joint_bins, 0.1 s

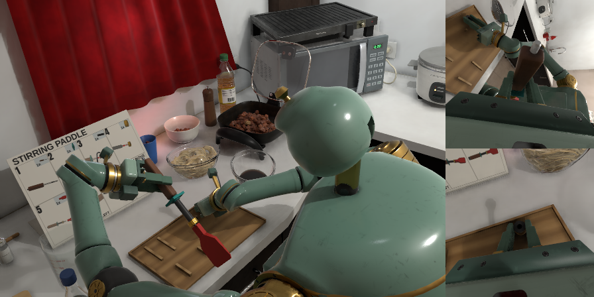R joints 52 36 -66 92 30 -79 -84, 621 -233 927, 77 -17 -62, -21 -98 0, 24. L joints 78 11 -44 59 -107 118 134, 516 -7 1192, -39 -79 -47, -63 -14 76, 26. Torso joints 380. Base. Camera -174 564 1801, 56 -65 -51, -79 -61 -8

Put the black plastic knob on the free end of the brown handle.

130 131 132 135 136 122 128 0 128 128 128 129 128 128 128 0 128 128 128 128
